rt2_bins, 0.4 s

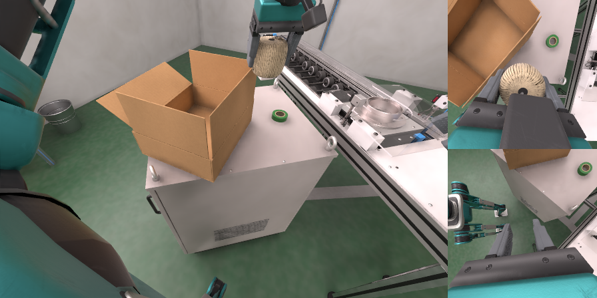R 419 -140 1093, -2 51 -86, 100 6 0, 43. L 546 165 1094, 25 18 -95, 59 -81 0, 72. Camera 110 39 1255, 60 34 -72, 49 -87 0

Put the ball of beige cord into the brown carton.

0 128 128 128 128 128 128 140 136 198 123 128 127 111 88
